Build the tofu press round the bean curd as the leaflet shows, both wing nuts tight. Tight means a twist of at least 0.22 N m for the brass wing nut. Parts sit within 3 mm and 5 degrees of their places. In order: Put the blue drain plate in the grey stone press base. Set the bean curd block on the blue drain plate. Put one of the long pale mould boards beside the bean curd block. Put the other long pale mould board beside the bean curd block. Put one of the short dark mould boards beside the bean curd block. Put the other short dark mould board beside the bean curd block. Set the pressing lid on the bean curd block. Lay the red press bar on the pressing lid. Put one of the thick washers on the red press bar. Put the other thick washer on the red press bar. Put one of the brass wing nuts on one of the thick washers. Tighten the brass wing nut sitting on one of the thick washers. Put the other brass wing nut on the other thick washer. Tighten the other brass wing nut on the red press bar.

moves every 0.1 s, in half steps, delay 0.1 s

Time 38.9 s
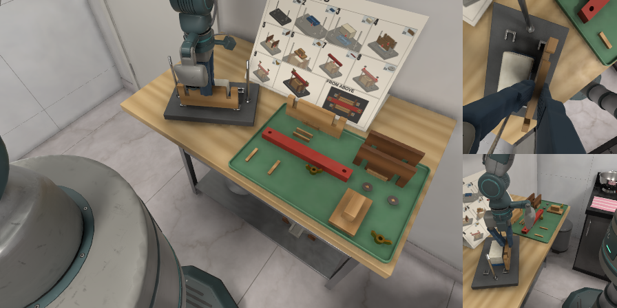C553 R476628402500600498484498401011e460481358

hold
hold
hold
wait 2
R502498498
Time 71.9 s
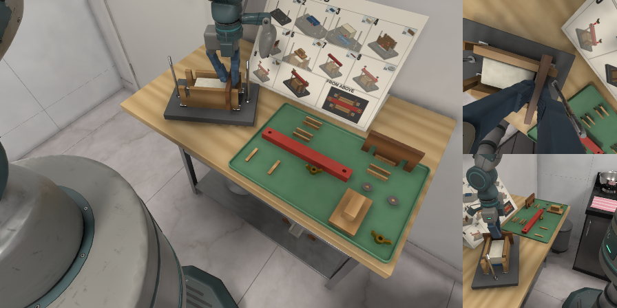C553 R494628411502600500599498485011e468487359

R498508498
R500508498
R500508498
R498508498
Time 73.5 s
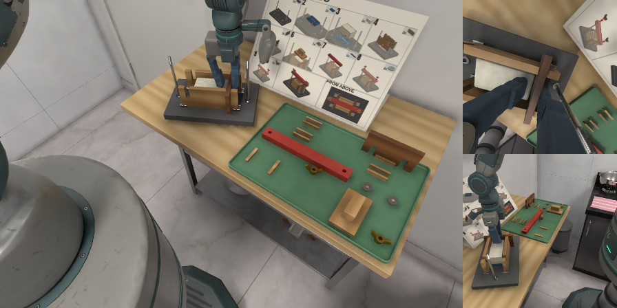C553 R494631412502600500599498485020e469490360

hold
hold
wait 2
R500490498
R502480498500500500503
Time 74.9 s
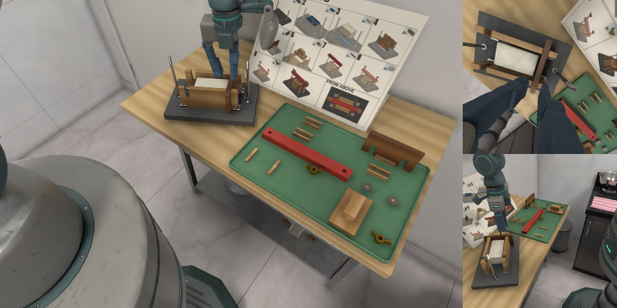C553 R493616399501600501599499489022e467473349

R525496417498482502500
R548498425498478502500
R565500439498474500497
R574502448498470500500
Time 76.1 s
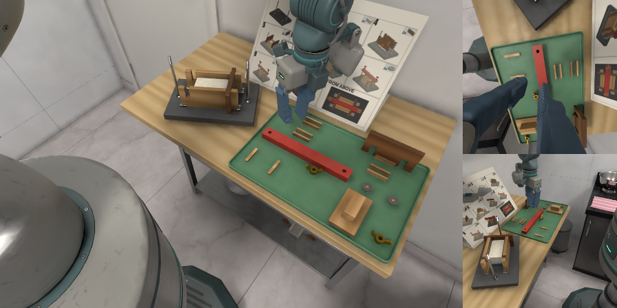C553 R536617363500600501588500548024e494474329

R580502462498474499500
R581504468501476498500
R585506476501478498500
R588506483498480499500
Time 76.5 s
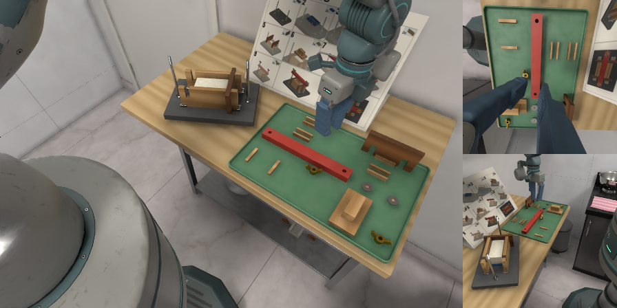C553 R555618356499600501577500564024e503480323

R589508493498482499500
R588510500500484497500
R586512502500486497500
R585512503501488499500
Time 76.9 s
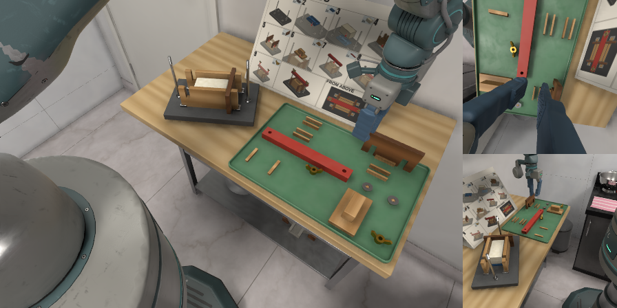C553 R574621356499600500568501573024e512493322

R581514504501488499500
R572520505500490497500
R554532504500492497500
R534542503
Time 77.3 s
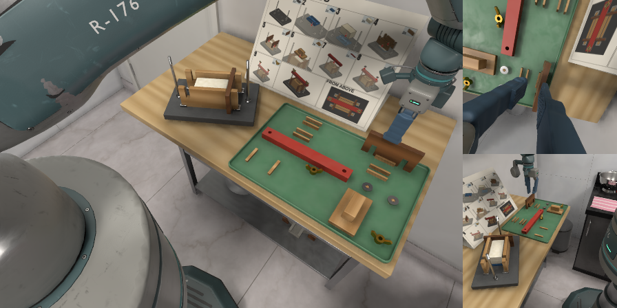C553 R590626357499600499563501578024e519509321

R514544502
R501540502
R497528500500498497500
R497518500
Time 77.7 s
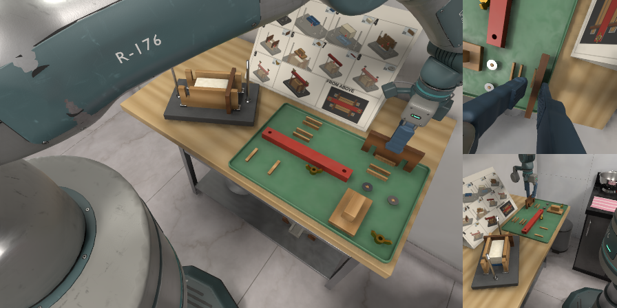C553 R592635357499600500562501579024e521518322

R497508500502500499500
hold
hold
hold
hold
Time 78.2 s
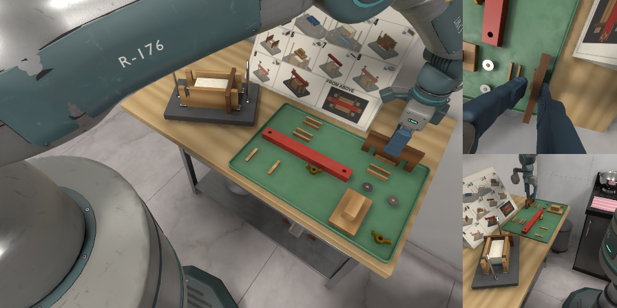C553 R592637357500600500562500579024e521519322

hold
R494496499
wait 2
R497496500
hold
R496496498500500500493
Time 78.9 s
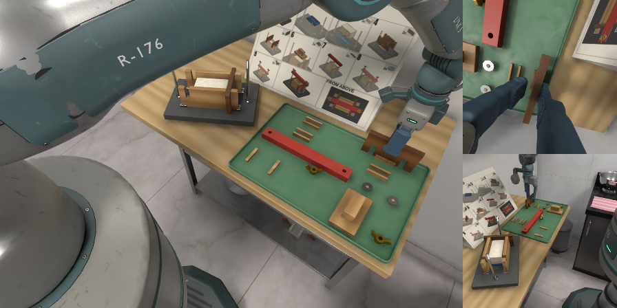C553 R592637357500600500562500579024e521518322

hold
R495498497
R495498497500500500476
hold
hold
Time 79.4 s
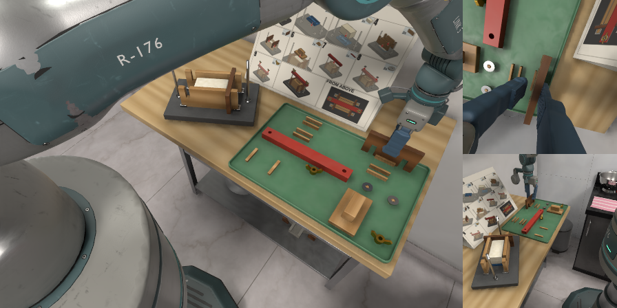C553 R592637357500600500562500579022e521518322

hold
hold
hold
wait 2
R496486498
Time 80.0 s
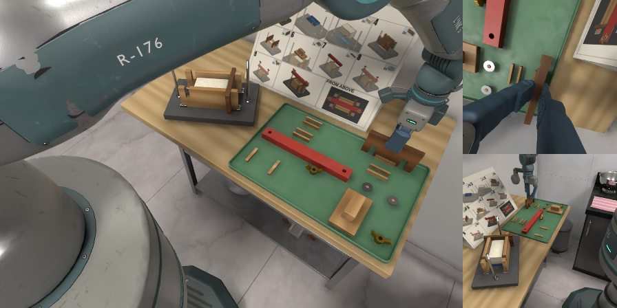C553 R592637357500600500562500579011e521518322

R496472498
R499458498
R496448498
R483438495500496500500
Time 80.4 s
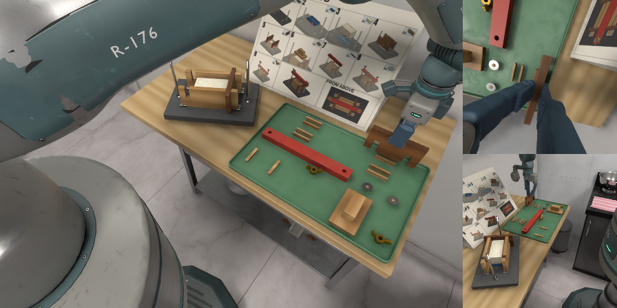C553 R591630357500600500562500579011e520512321

R468434492500490500500
R445444484500482500500
R425460478500476500500
R416470475500472500500
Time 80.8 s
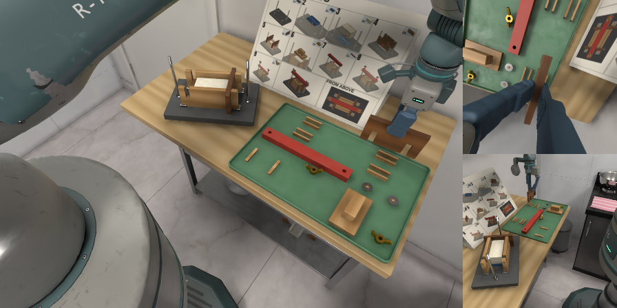C553 R581619354501600501552499586011e514494320

R413472476500472500500
R413474481501470502500
R412476486501468502500
R413482493501468502500
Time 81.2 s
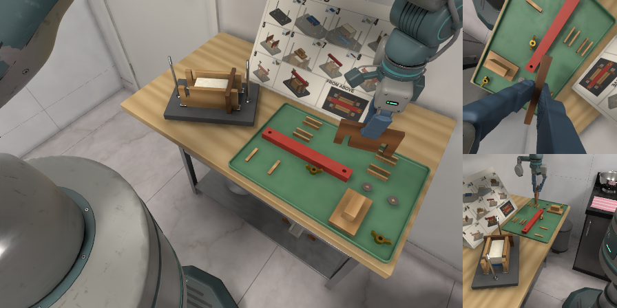C553 R563614350501600502531498595011e505479318

R415486503499468503500
R419490513499466502500
R421492522500466500500
R423494526500466500500
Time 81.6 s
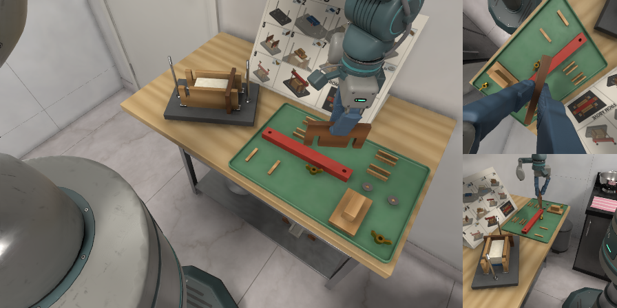C553 R545612353500600502506498600011e497471320

R424494529500466502500
R424496530500468502500
R426496527500468500500
R426494527500466500500
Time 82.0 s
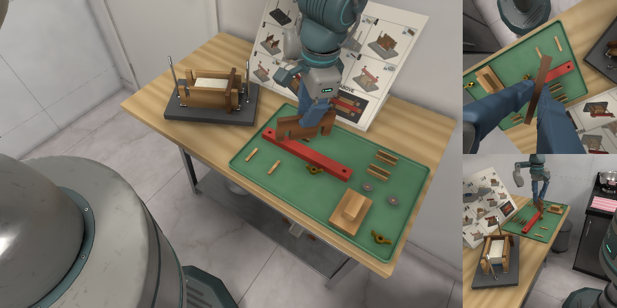C553 R530612359500600501481499598011e489467325

R423494528502466502500
R424496530501466502500
R425496528499468502500
R426496528500468500500
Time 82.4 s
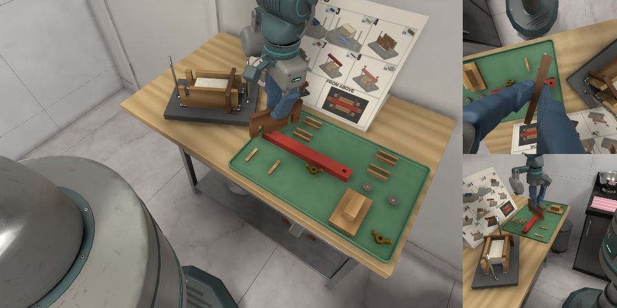C553 R514611365499600501457499590011e481464330

R425494528502466501500
R425494529502466501500
R426494531500468500500
R426496530499466502500
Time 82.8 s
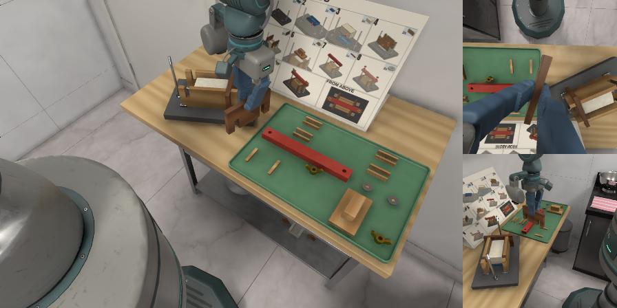C553 R498611372499600501436499577011e472462335

R426496530500466503500
R426496529501468501500
R427496527501468501500
R426496527500466500500
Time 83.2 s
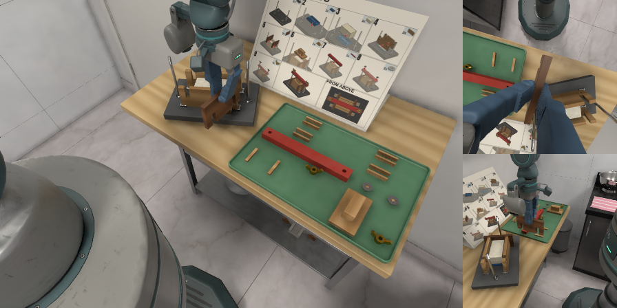C553 R482610379499600501419499558011e463461339

R428496530500466500500
R429496537501466502500
R433496545501468502500
R445498558501470502500
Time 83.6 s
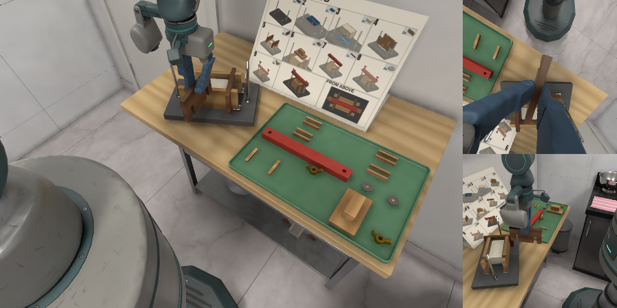C553 R467610387499600500407499536011e453462344

R457498570501472502500
R470498575501478502500
R483498575501484502500
R493498567502488500500
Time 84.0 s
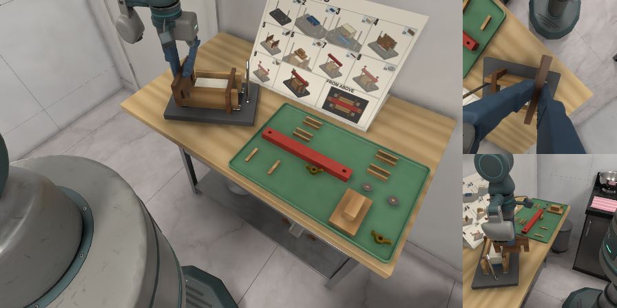C553 R460610403498600499402498519011e449467351

R500500559502494500500
R504502548
R507504539
R507502529502498500500
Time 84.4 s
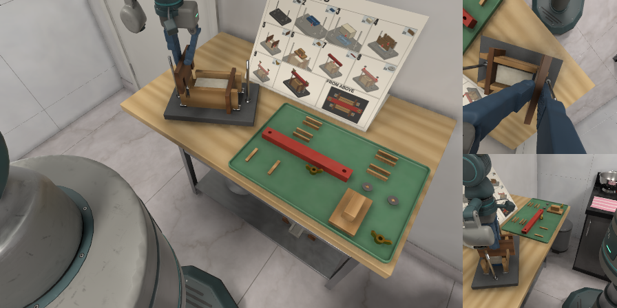C553 R460611414498600499401498517011e448473356

R503502520
R501498508
hold
R502496498
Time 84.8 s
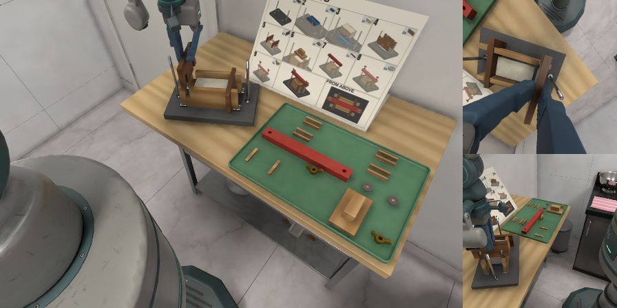C553 R461612417498600500401498516011e448474357

hold
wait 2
R502498498
R503498495
hold
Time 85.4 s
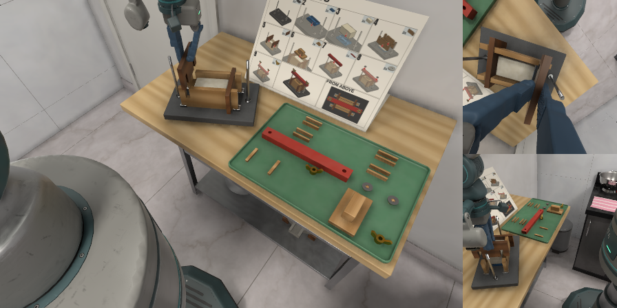C553 R461612417498600500401498516011e449474357

hold
hold
R500498498
R499502496
R499504494
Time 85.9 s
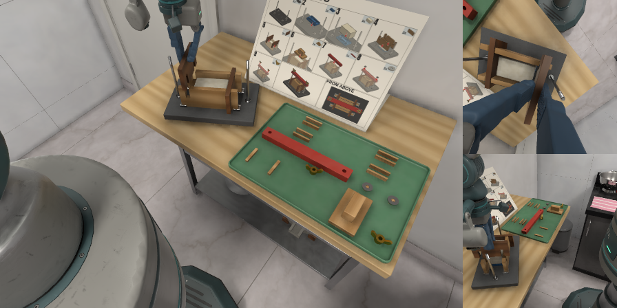C553 R461612417498600500401498516011e449474357

R499506494
R501508496
R501510496
R500508498
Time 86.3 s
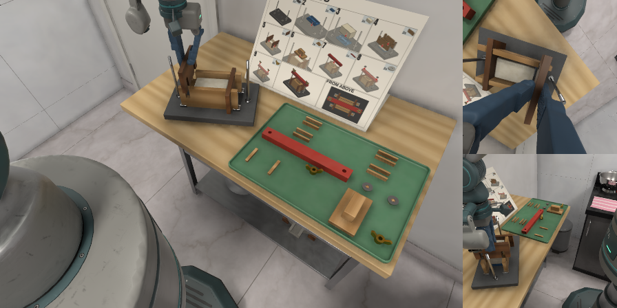C553 R461615417498600500401498516011e449476358

R500508498
R500508498
R502508498
R502508498
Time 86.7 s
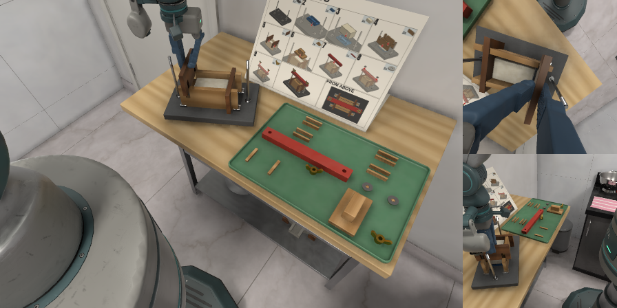C553 R461617417498600500401498516011e449477359

R499508496
R499508496
R500508498
R502510498
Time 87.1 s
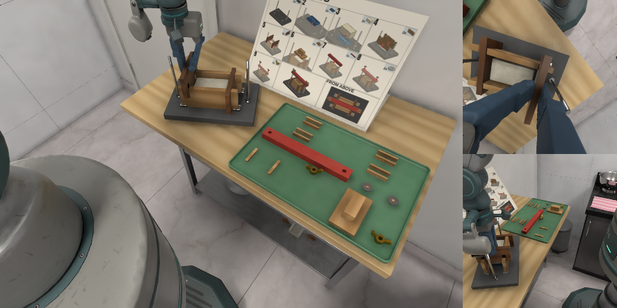C553 R461620416498600500401498516011e449479360

R502510498
R500508498
R500508498
R500508498
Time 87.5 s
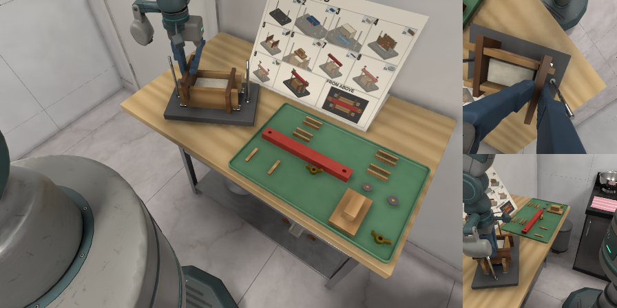C553 R461622417498600500401498516011e450481361

R502508498
R502508498
R500508498
R500508498
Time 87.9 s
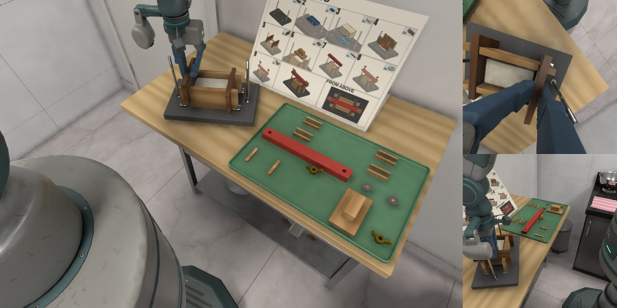C553 R461625417498600500401498516011e450482362

R499508496
R499508496
R500508498
R500508498
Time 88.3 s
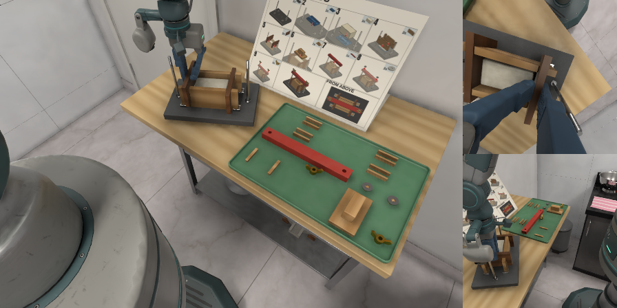C553 R461627417498600500401498516011e450484363

R502508498
R501508496
R502508498
R500508498
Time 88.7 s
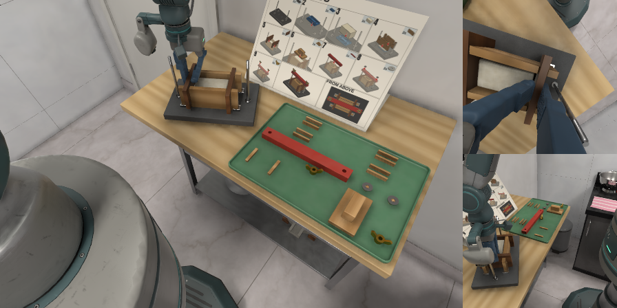C553 R461629417498600500401498516011e450486364

R500508498
R500506498
R500504498
hold
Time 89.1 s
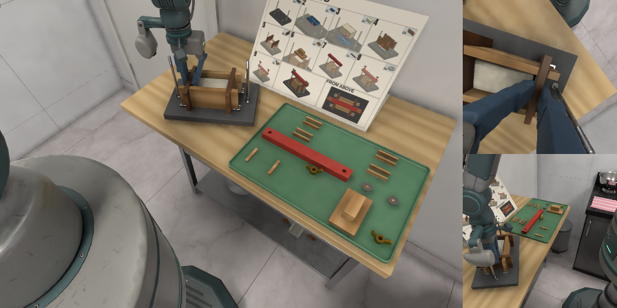C553 R461631417499600500401499516011e451487365

R500498498
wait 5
R500498498500500500514
R500498498500500500507
hold
hold
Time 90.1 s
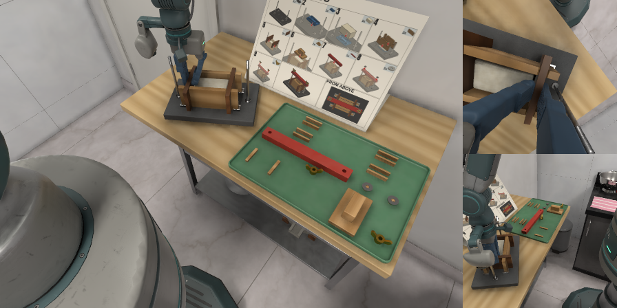C553 R461631417499600500401499516018e450487365

hold
R502496498
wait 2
R498488498500500500505
R496478499500500500503
R498468498
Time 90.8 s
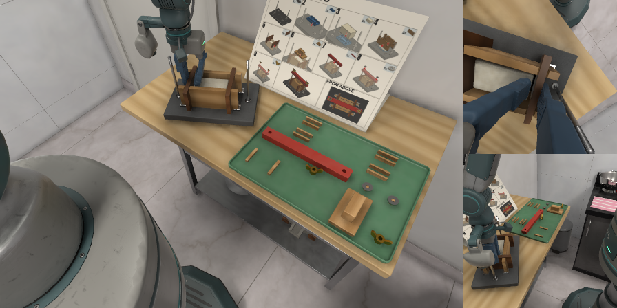C553 R461630417499600500401499516019e450485364

R499460494
R501452484500502500500
R501452469500502500503
R501466445500502500500
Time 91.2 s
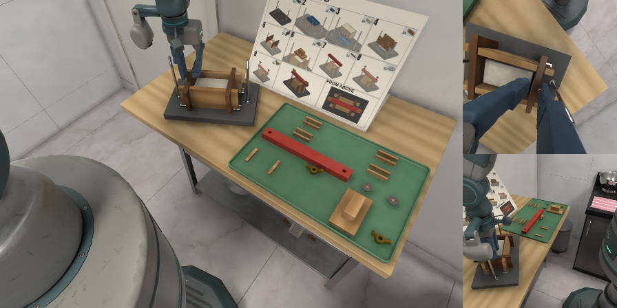C553 R461621415499600500401499517021e449478359

R503484422500504500505
R511496409500506498500
R523500406500508498500
R542502414500510498500
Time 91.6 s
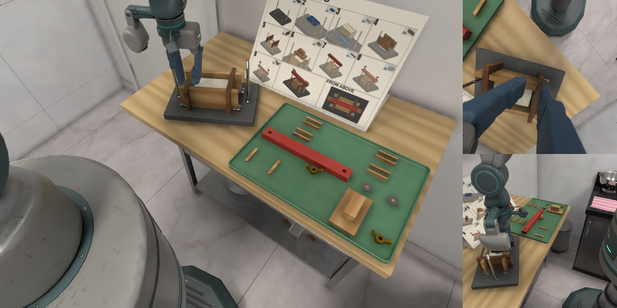C553 R462619398500600501402500520026e451470352

R558502426498510500503
R569504437498510500500
R576506442500512500500
R577508440499512498500
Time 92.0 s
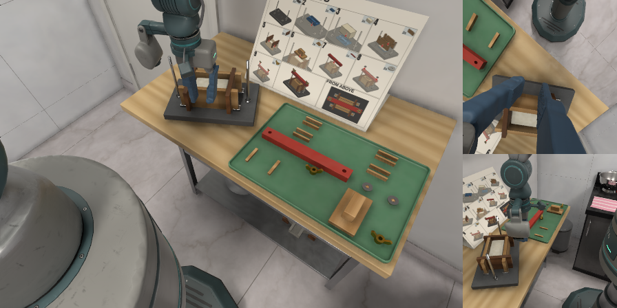C553 R475620383499600500404499527029e462468347

R578506441498512499500
R577506439497512499500
R576506440499512498504
R576506440499512498500
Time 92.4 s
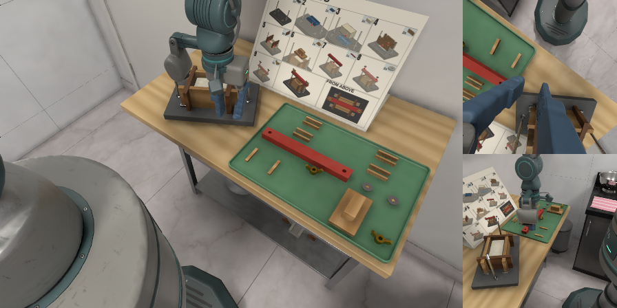C553 R492622371499600500407499536029e475469340

R576506442499512498505
R577508441499512498500
R576508439499512498500
R575508439499512498500
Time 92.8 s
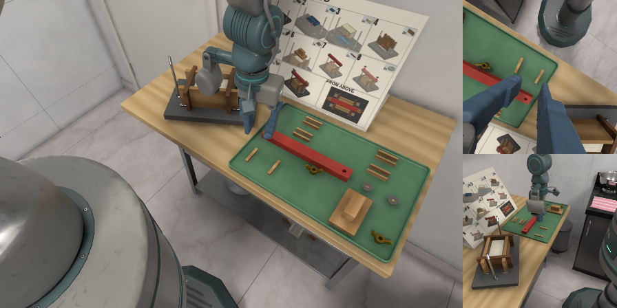C553 R509624358500600500410499544034e487470332

R575508440499512498500
R575508441499512498500
R575510441499510498505
R576512443499510498500
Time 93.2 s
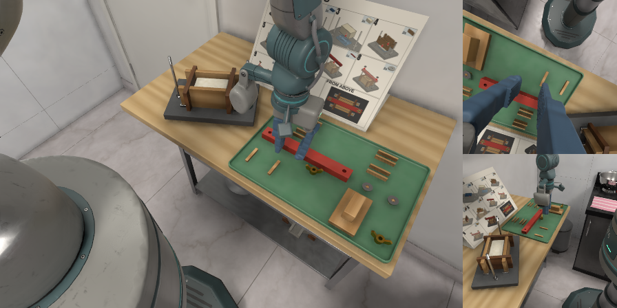C553 R526626345500600500415499552034e498474323

R575512442499510498500
R575514442499508498500
R572516442499508498497
R569518445499508498500
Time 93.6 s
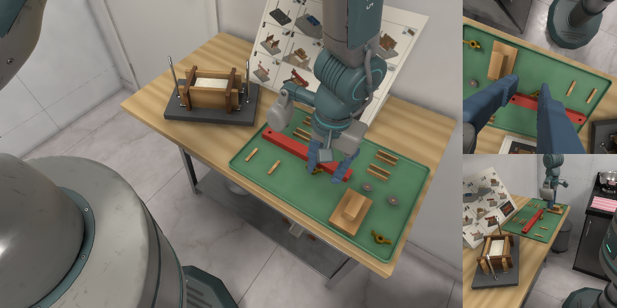C553 R542629333499600500418499557039e508479314

R563520450499506498500
R547530460499506498500
R531540471
R515542486
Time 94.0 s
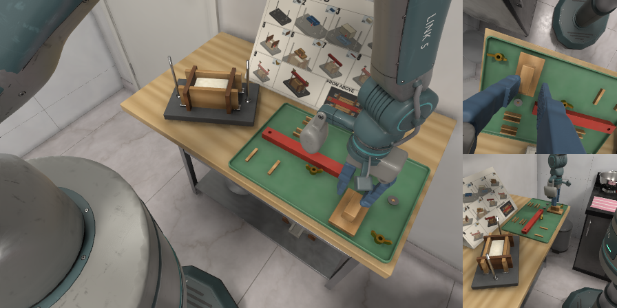C553 R555636323499600500421499562036e515487308

R503538495
R499530498
R497520500
R497510500
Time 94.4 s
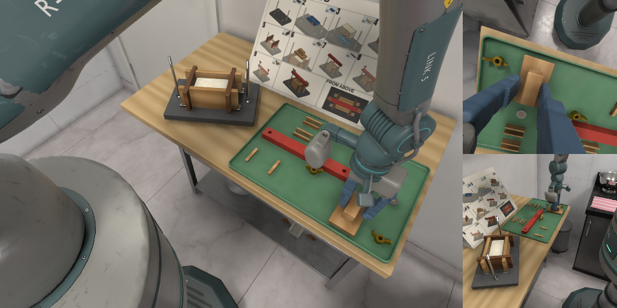C553 R556644322500600500421500562036e518493308

hold
hold
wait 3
R496496501
hold
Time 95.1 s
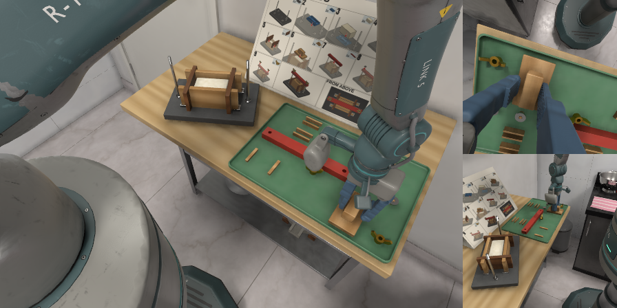C553 R556645322500600500421500562036e518494309

R496496501
hold
hold
R500496497500500500496
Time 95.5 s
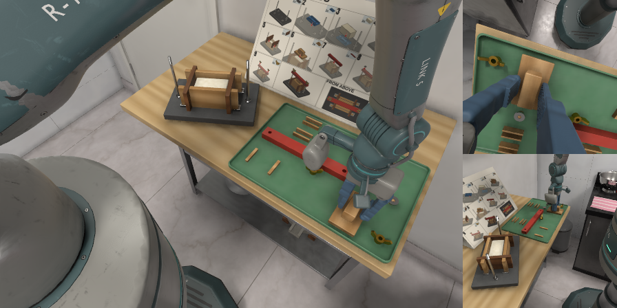C553 R556645322500600500421500562036e518494309

R503496495500500500493
R503496495
R501496494
hold
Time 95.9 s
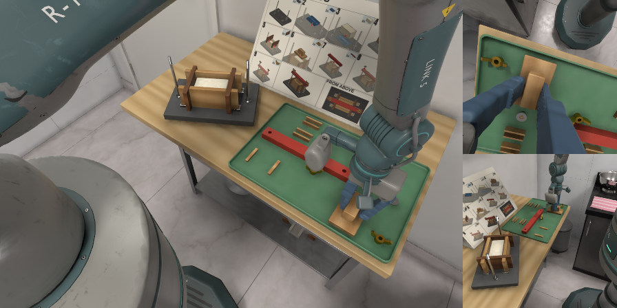C553 R557645322500600500421500562029e518494308

R499498498
R497498500500500500471
hold
hold
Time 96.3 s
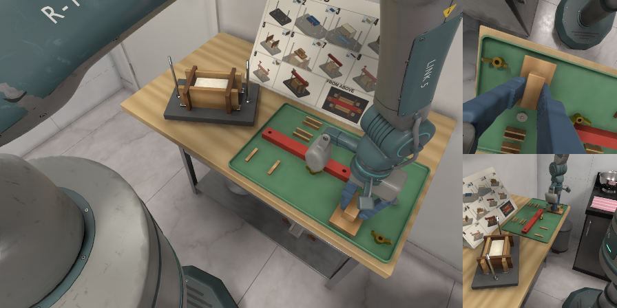C553 R557644321500600500421500562025e518494308

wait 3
R497486500
R497474500
R497458500
R494448502500502500500
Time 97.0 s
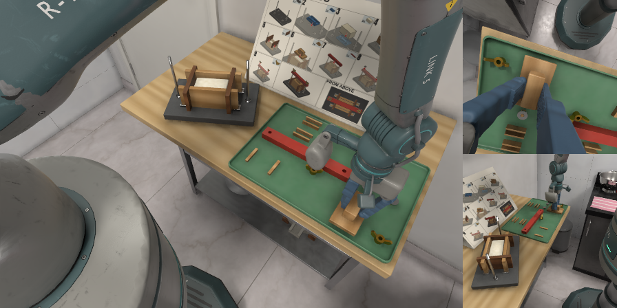C553 R557641322500600500421500562025e517490308

R481440512500506500500
R466440522500510500500
R448452535500516500500
R433468544500522500500
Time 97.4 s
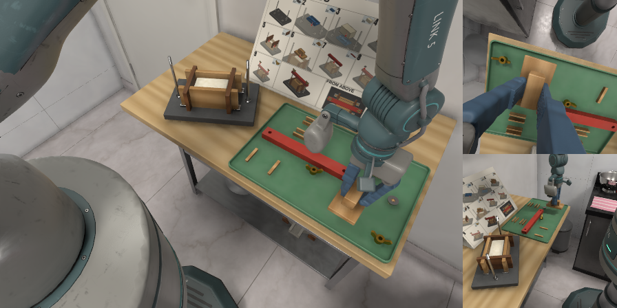C553 R552629325500600500425500566025e509479310

R426478549500524500500
R424480551501524501500
R422480551501524501500
R422480550502524501500
